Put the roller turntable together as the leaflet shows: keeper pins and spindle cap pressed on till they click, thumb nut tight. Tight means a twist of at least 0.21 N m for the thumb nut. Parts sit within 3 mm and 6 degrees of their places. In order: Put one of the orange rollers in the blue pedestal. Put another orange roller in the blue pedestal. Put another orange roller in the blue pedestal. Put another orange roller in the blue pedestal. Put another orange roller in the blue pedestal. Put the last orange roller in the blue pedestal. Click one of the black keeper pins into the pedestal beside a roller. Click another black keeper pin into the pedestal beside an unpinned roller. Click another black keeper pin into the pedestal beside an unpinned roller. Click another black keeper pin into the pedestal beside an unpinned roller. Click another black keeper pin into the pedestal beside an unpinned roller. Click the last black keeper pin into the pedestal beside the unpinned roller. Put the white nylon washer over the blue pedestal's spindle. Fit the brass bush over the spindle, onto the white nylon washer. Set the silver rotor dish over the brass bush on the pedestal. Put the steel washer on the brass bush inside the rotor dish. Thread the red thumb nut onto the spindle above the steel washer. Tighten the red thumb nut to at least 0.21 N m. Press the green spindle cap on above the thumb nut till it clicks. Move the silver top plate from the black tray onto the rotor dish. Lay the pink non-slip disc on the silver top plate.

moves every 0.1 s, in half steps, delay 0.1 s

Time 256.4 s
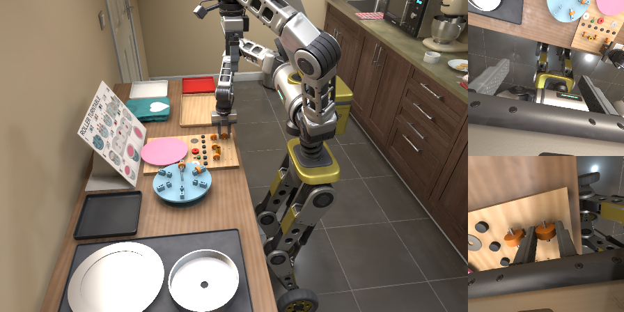C538 R489727579500600500599500513030e503643644 L499600485500600500487500599110e549580448

hold
R500500500500500500495
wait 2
R500476498
R501448496
R500428490500490500500
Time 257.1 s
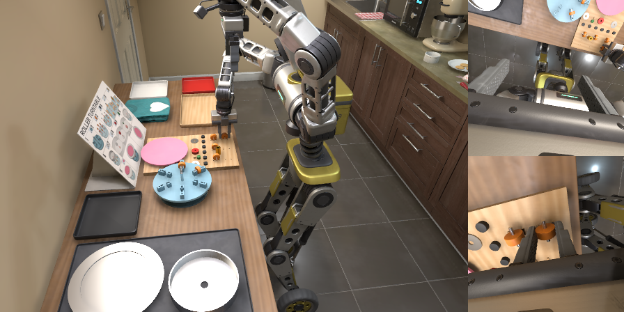C538 R489725579500600500599500512029e503643644 L498600485500600500487500599110e549580448

R497420479500478500500
R489428458500472500500e471458469
R482446436500470498500
R475470419500472500500
R473488410500472500500
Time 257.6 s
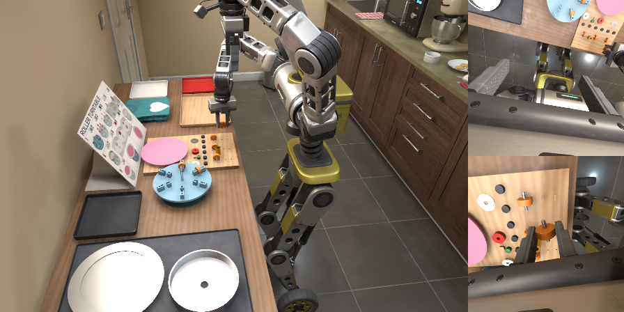C538 R486706567500600500594500534029e495632634 L499600485500600500487500599110e549580447

R473496408500472500500
R477498407500472500500e446490410
R477500407498472502500
R475500407498474502500
R475502408500474500500
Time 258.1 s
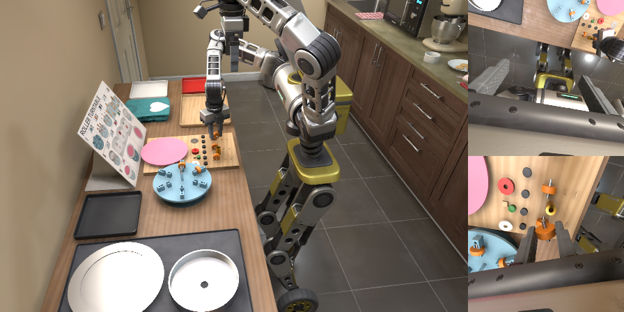C538 R481705545500600501584500555029e483630614 L499600485500600500487500599110e549580448

R475502408500472500500
R477502411498472500500e482506414
R477500411498472502500
R476502413500472502500
R477502411500472500500
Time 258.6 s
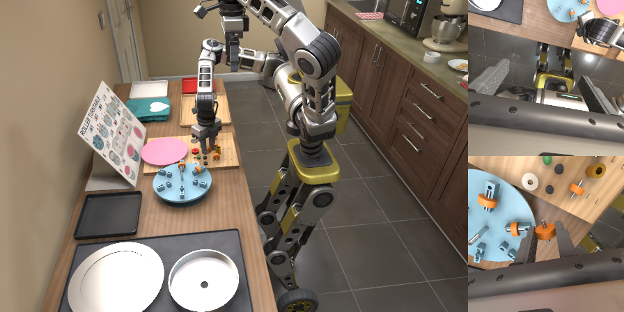C538 R475705520500600500567499575029e477632589 L499600485500600500487500599110e549580447

R475500408498472500500
R475502410498472502500
R479518421500474502500
R484536436500476502500
R490542464500484502500
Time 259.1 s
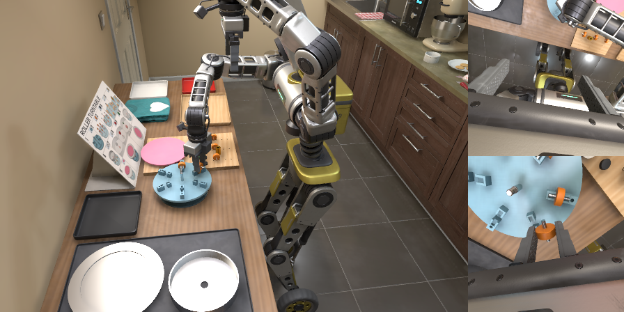C538 R469707496501600501545499589029e479639565 L499600485500600500487500599110e549580447

R496536489
R498522502
hold
hold
hold
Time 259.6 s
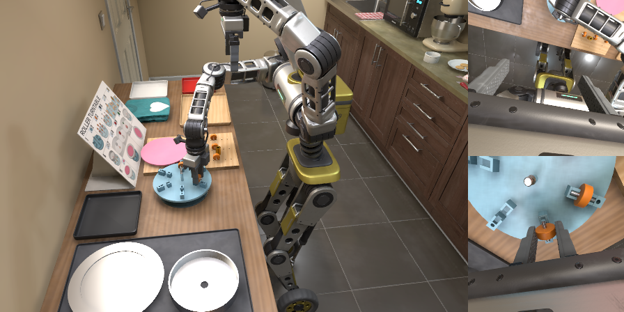C538 R468714491500600500538500592029e480644560 L499600485500600500487500599110e549580447

R500500498
hold
R502506498
R500510500
R500512500
R500510500
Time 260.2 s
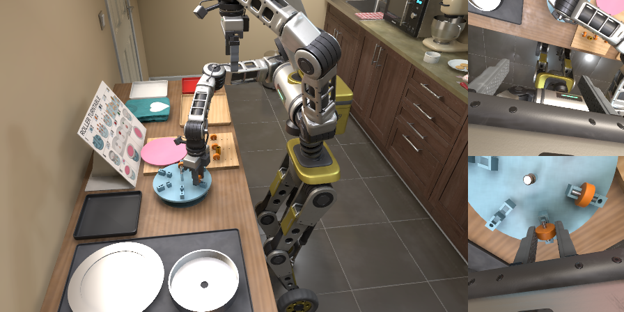C538 R468716491500600501539499592029e480645560 L499600485500600500487500599110e549580447

R500506498
hold
hold
hold
R500502502
R500504502500502500500
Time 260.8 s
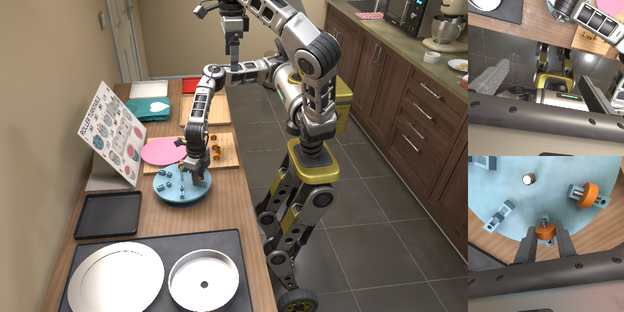C538 R468717490500600501539500592029e480645559 L499600485500600500487500599110e549580447

R500508502
R500510500
R500508500
hold
hold
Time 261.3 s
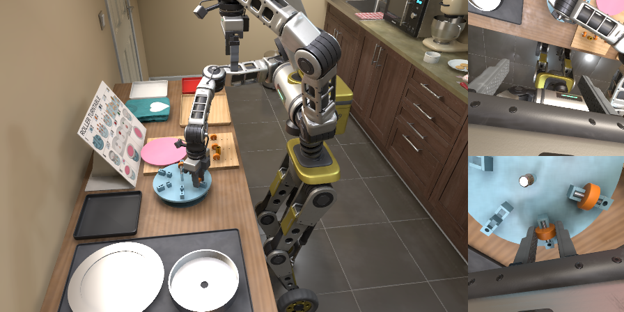C538 R468719491500600500539500592029e480646559 L499600485500600500487500599110e549580447

R500502500500500500514
R500502500500500500509
hold
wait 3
R498474500
R500448502500502500500
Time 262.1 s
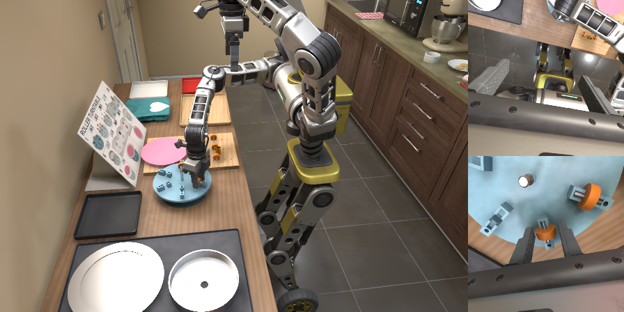C538 R468719491500600501539499592038e480645560 L499600485500600500487500599110e549580447

R504436523500512500500
R508440550500524500500
R507462576500530500500
R510486593500530500500e488470593
R511500599500530498500
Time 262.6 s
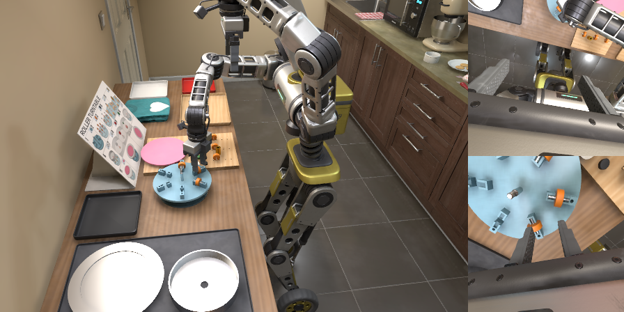C538 R469705500499600500553500585038e477637571 L499600485500600500487500599110e549580447

R511502599500532498500
R513504602500532498500
R513504600500530500500
R511502599500530500500e519486592
R511502599502530498500
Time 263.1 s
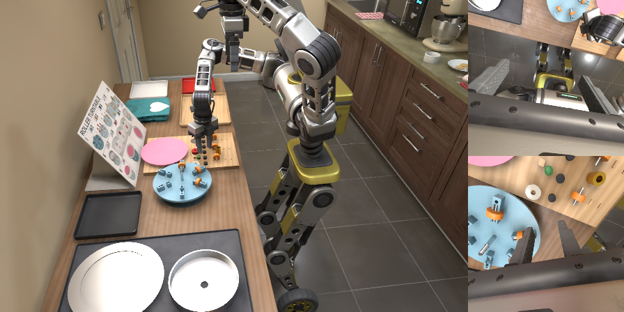C538 R472705528500600499575501566038e478633598 L499600485500600500487500599110e549580448

R511502601502530498500
R513500602500530500500
R513498602500530500500
R513498602500530498500
R514508598502530498500
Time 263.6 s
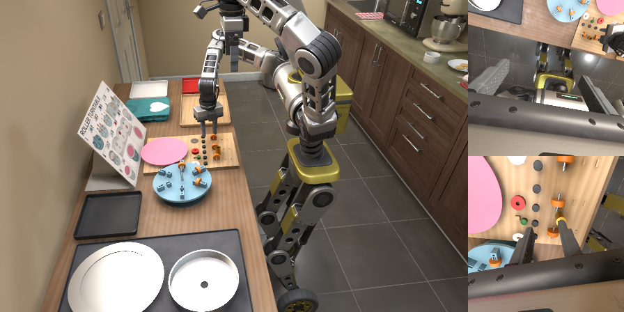C538 R475705558500600499592501540038e491632629 L499600485500600500487500599110e550579447

R515524592502530500500e563516574
R513554569500530500500
R507576544500528500500
R500562522502518498500
R496534510
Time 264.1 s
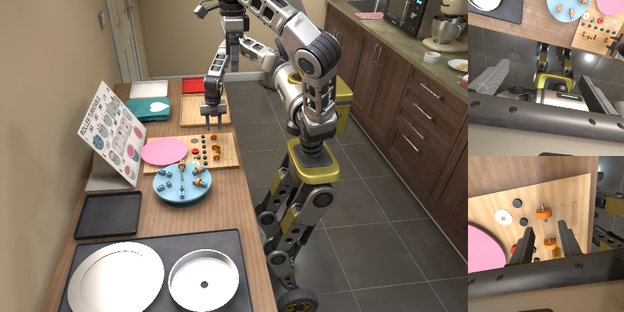C538 R478716576500600499599500516038e500638641 L499600485500600500487500599110e549580447

R498512502
R500504500
hold
hold
R500512500
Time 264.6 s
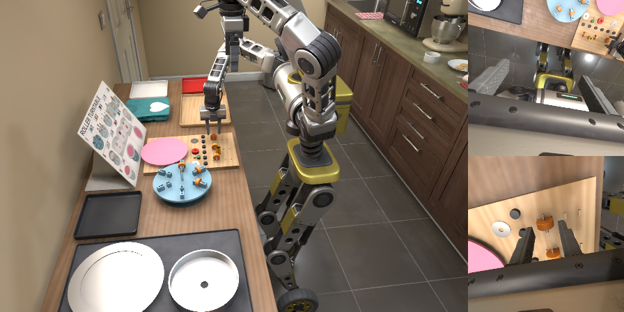C538 R477721577500600500599500513038e500640641 L499600485500600500487500599110e549580447

R498524500
R498530500
R498528500500500502500
R498516500
hold
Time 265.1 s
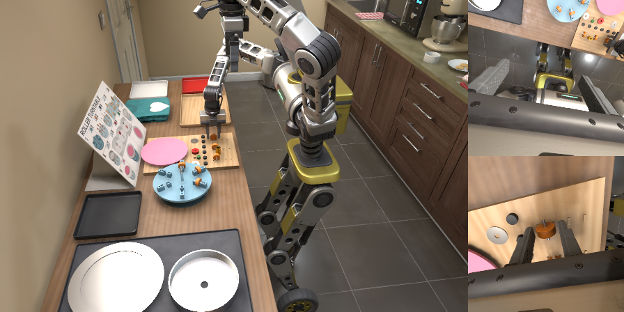C538 R477727577500600500599500513038e498643640 L499600485500600500487500599110e549580447

hold
hold
R500500500500500500495
hold
R500500500500500500495
hold
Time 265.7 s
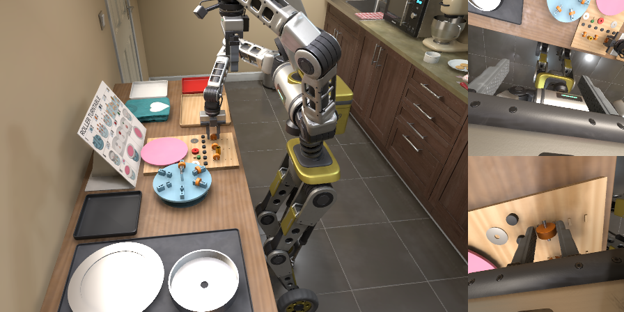C538 R477727577499600500599501513029e498643640 L499600485500600500487500599110e549580447

R500500500500500500495
hold
R500500500500500500495
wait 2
R498474500e504482503
R497446495
R492430485500490500500
R489430472500480498500
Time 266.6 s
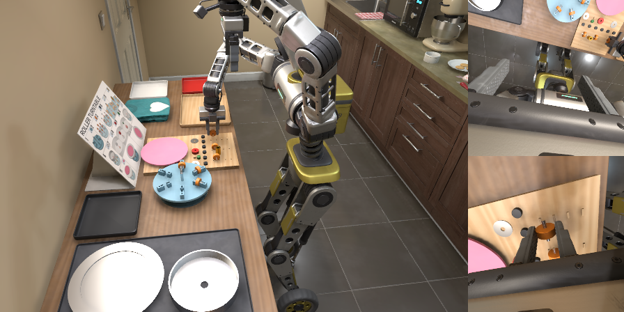C538 R476719576499600500599501514029e499640640 L499600485500600500487500599110e550579447

R483448457500476498500
R479470446500474498500
R480482442500474500500
R482484440500474500500e462482447
R480484440500474500500
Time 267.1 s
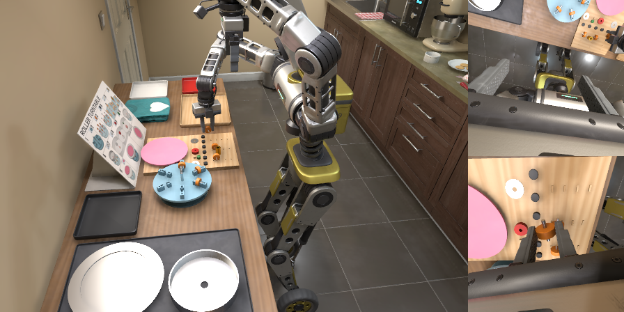C538 R471708562500600500592500539029e490633628 L499600485500600500487500599110e550579447

R480482438500474500500
R480484438498474500500
R481486442498476502500
R490490466500484502500
R496496489
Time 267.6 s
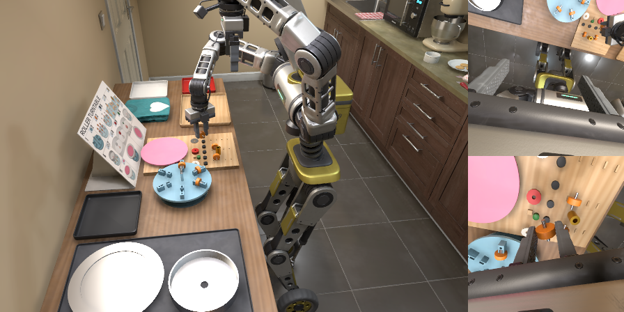C538 R467704547500600500582500557029e483632616 L499600485500600500487500599110e549580447

hold
hold
R500500500
hold
B504500505
B515500519
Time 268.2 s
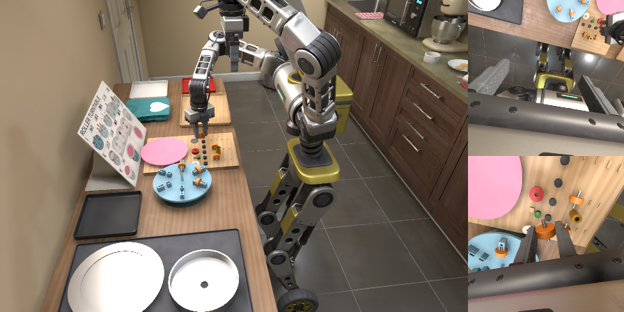C538 R466704547500600500582500558029e483631615 L499600485500600500487500599110e549580447

B528501536
R494502497500500498500 B535501545
L495502495 B533501542
B522501528
hold
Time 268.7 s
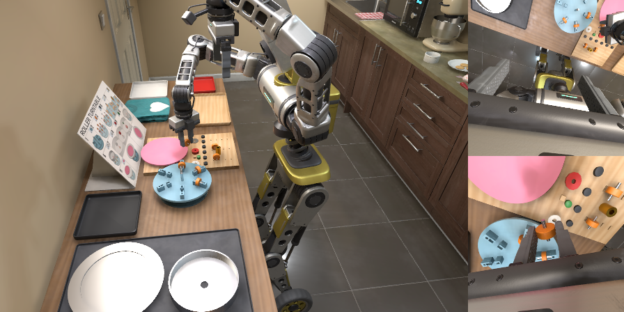C538 R451704531500600500574500567029e460631601 L491600474500600500475500597110e547580443

R506498503 L505498505
hold
hold
hold
hold
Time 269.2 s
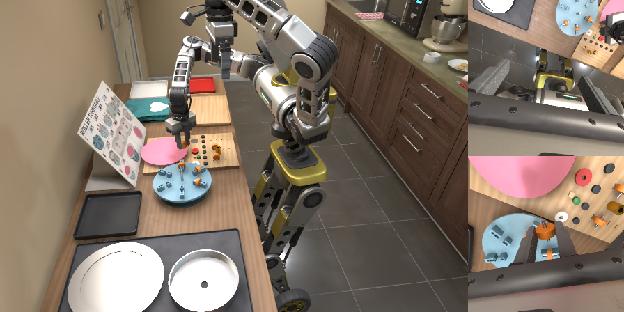C538 R450704529500600500573500569029e457632599 L491600472500600500473500596110e546580442

hold
hold
hold
R480500464500484500500
R458500426500470500500
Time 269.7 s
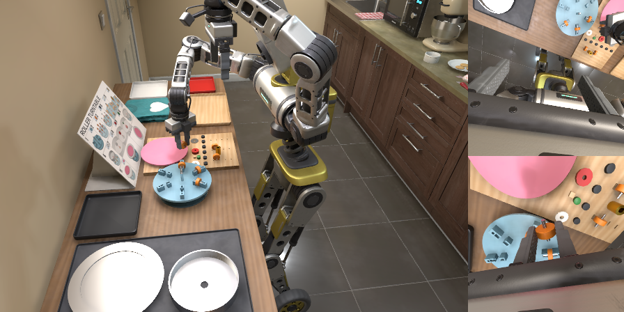C538 R450704528500600500572500570029e457632599 L491600472500600500473500596110e546580442

R450502412500464500500
R449504416500464502500
R456520426500464502500
R464540439500466502500
R477546466500478502500
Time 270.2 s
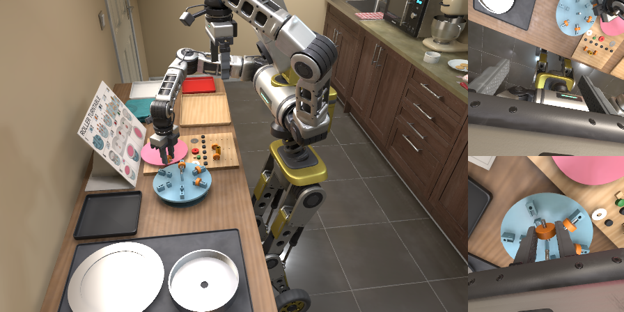C538 R438707507500600501545499589029e454636577 L491600472500600500473500596110e546580442

R490538490
R496522501
R500506500498500500500
R500500500
hold
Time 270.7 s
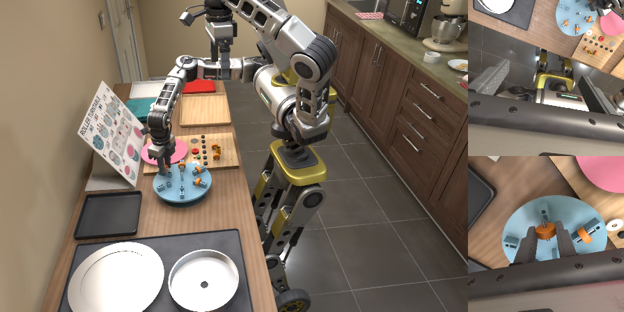C538 R436714504500600500539500592029e453641571 L491600472500600500473500596110e546580442

hold
R500500502
R501502504
R502506502
R500512502
R500514500
